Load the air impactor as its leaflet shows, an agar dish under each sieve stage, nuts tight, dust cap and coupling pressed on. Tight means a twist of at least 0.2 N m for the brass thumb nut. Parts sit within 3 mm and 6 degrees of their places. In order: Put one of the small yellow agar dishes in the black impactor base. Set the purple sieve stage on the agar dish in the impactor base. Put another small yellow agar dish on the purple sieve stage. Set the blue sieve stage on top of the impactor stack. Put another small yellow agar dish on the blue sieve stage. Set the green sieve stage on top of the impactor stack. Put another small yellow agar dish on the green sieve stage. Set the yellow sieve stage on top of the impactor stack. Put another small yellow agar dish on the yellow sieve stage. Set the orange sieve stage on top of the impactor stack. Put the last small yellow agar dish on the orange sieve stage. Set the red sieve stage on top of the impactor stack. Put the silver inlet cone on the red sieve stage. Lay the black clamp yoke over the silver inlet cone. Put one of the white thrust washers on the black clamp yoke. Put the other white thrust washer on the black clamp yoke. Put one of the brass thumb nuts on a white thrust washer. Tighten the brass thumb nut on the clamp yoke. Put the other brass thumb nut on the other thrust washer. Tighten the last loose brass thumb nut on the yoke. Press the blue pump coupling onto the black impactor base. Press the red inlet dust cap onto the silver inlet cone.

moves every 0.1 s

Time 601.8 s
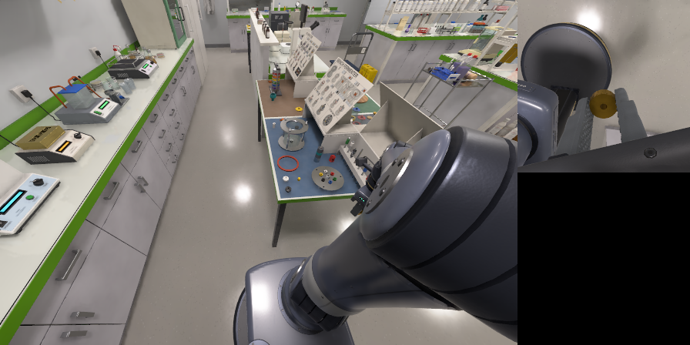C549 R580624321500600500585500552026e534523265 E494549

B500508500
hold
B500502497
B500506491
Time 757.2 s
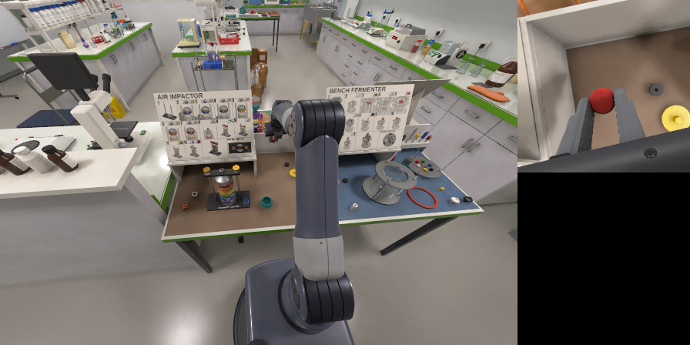C549 R517637427493593537598499520024e529547328 E494549

R466486462
R466487462
R465487462
R465486463
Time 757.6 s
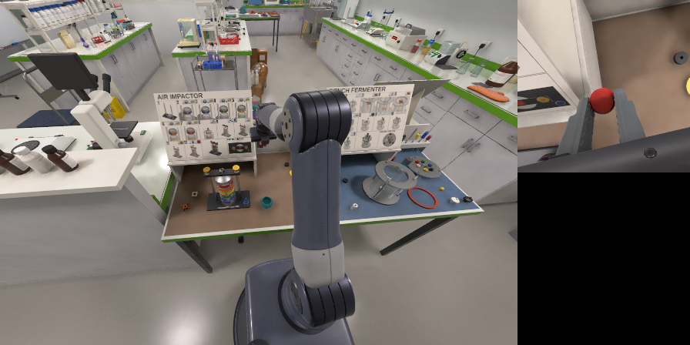C549 R502631411493593537598499520024e523538316 E494549

R465486464
R464487464
R465488464
R466489464
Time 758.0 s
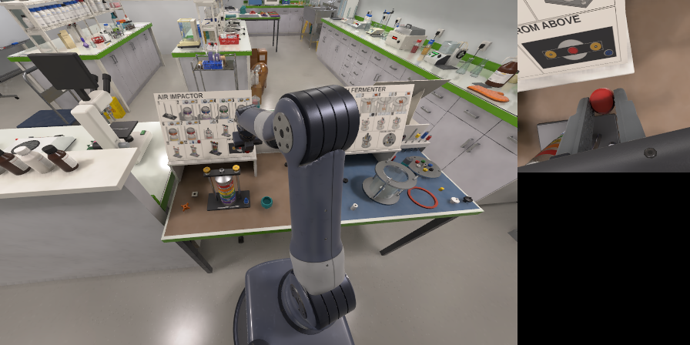C549 R486626395493593537598499520024e519533304 E494549

R465489464
R466488464
R468488464
R471488465
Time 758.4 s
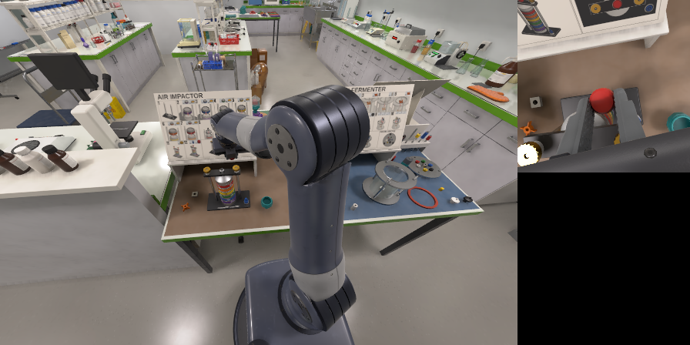C549 R471621380493593537598499520024e517529295 E494549

R478490473
R485493482
R492497491
R498499497
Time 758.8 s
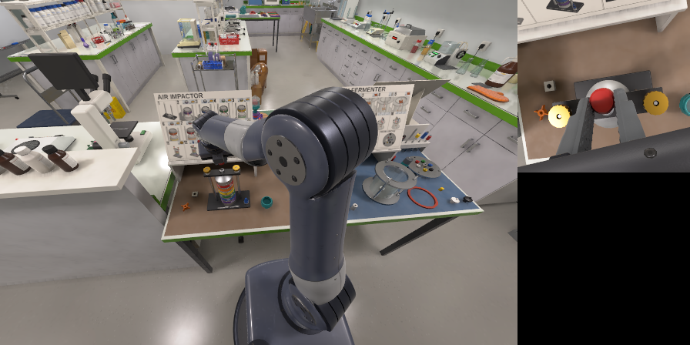C549 R464618372493593537598499521024e516528290 E494549

hold
hold
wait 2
R502500500
hold
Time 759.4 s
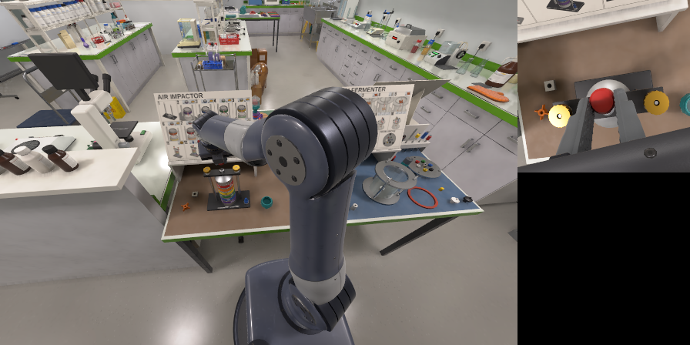C549 R464618372493593537598500521024e516528290 E494549

hold
R501499500
hold
R501500499
R501505496
R500509492
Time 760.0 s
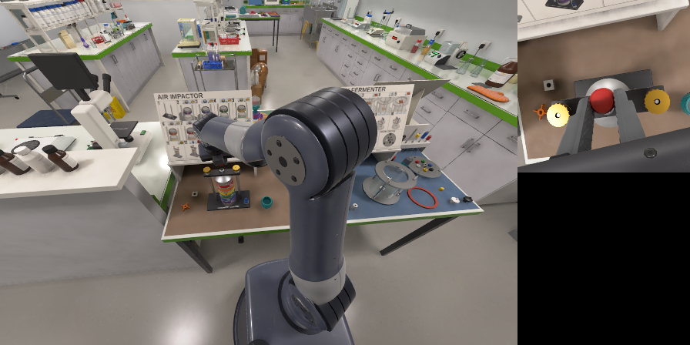C549 R463620371493593537598500520024e516528290 E494549

R500510491
R500509493
R501505496
hold
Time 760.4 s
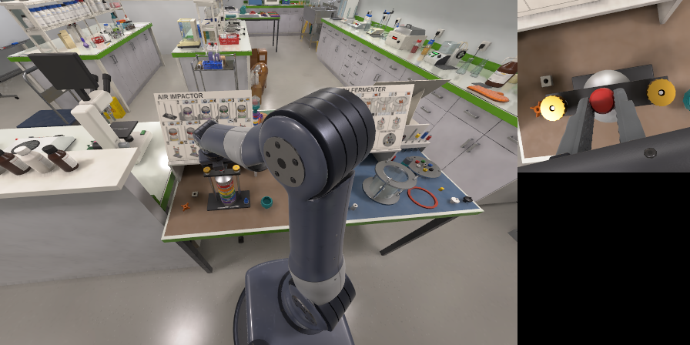C549 R463623368493593537598500520024e515528290 E494549

R501499499
hold
R501500499
R501502499
R501505499
R501507499
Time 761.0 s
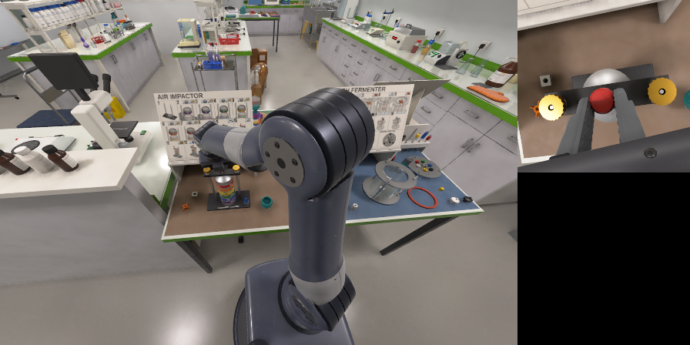C549 R463624368493593537598500521024e515528290 E494549

R501507499
R501508499
R501511499
R501509500499500501500
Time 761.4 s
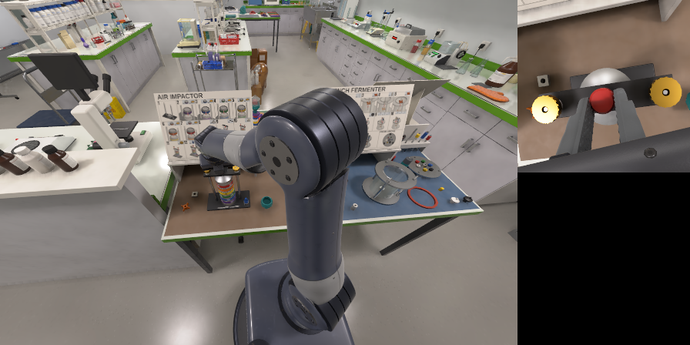C549 R463627368493592537598500521024e514529291 E494549

R501509499
R501510499
hold
hold
R501507499
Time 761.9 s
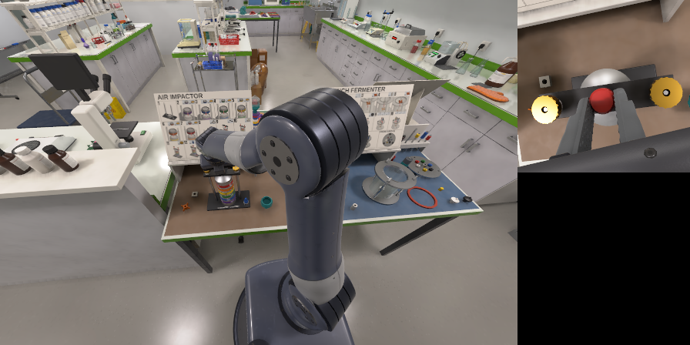C549 R463627368491592538598501521024e514529292 E494549

R502505499
R502502499
R501500499
R501499499
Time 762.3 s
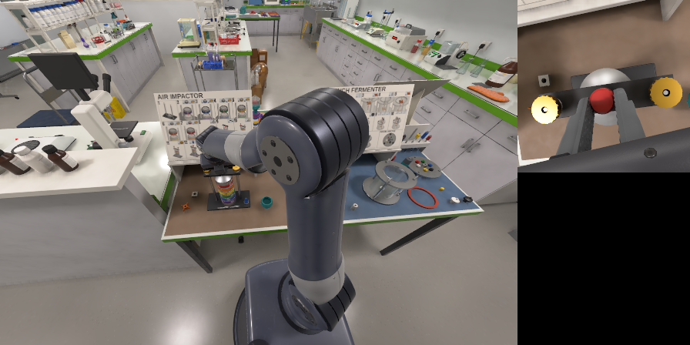C549 R463627368492593537598501521024e515529291 E494549

hold
hold
R501498499
hold
R501497499
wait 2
R501499499
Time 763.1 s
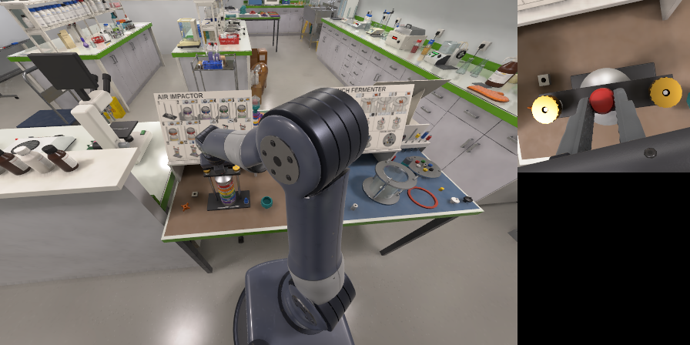C549 R463627368492593536598500521024e515529291 E494549

R501500499500500500515
R501501499
hold
hold
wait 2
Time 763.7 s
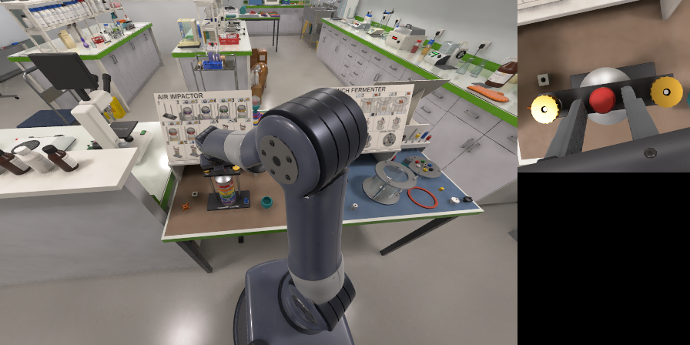C549 R463628368492593536598500521039e514529291 E494549

R502486500
R504471499
R513460497
R525458496
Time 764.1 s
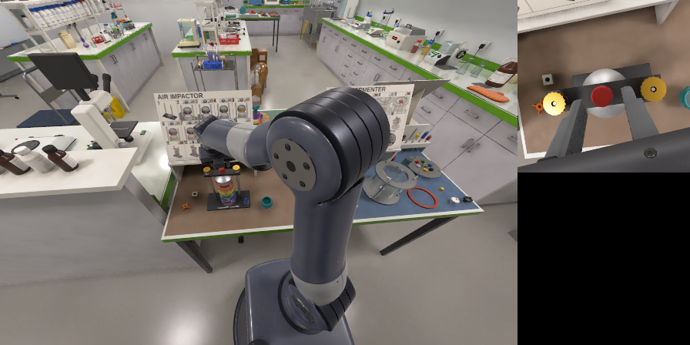C549 R466617367492593536598500521039e519527287 E494549

R539469494
R549484492
R552492492
R549495493
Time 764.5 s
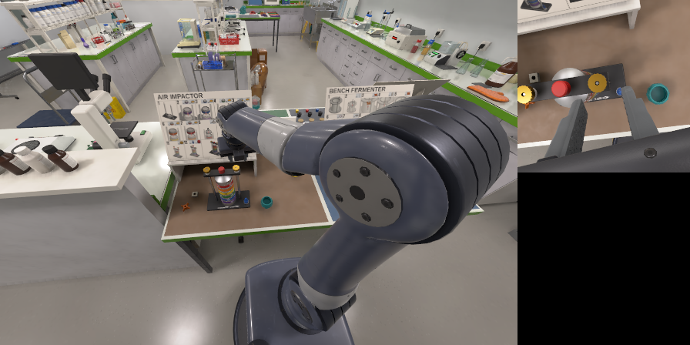C549 R484608365492593536598501521039e530523275 E494549

R538498494
R526499494
R514500497
hold
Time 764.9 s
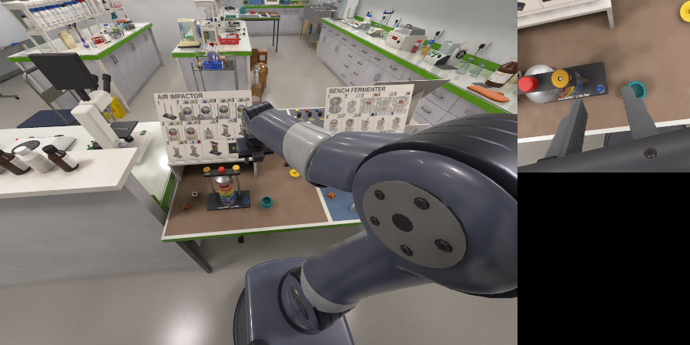C549 R496607362492593536598501521039e534523269 E494549

hold
hold
hold
hold
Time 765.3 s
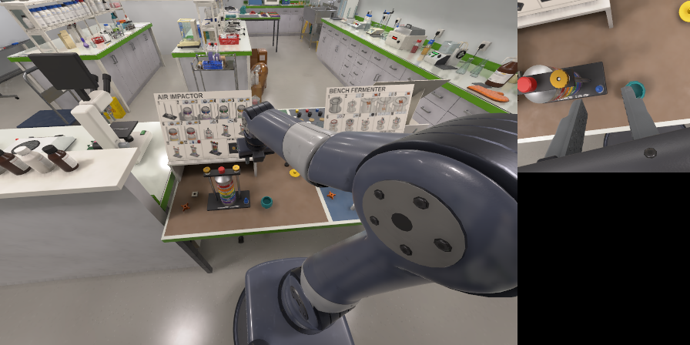C549 R496607362492593536598500521039e534523269 E494549

hold
hold
hold
hold
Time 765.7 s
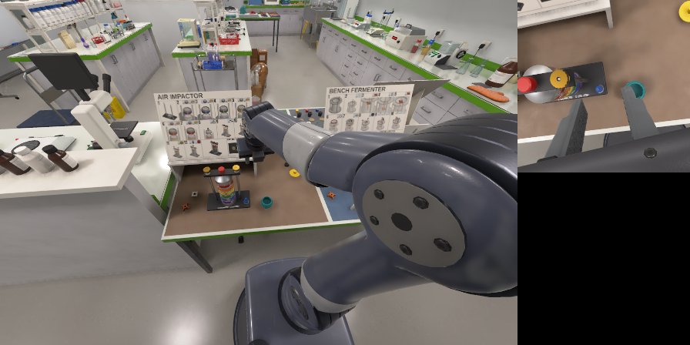C549 R496607362492593536598500521039e534523269 E494549

hold
hold
hold
hold
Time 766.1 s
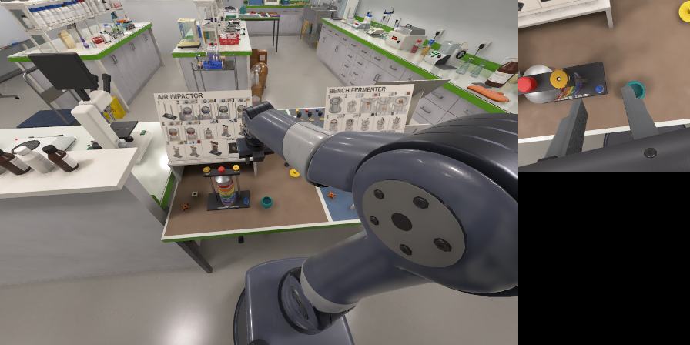C549 R496607362492593536598500521039e534523269 E494549

done
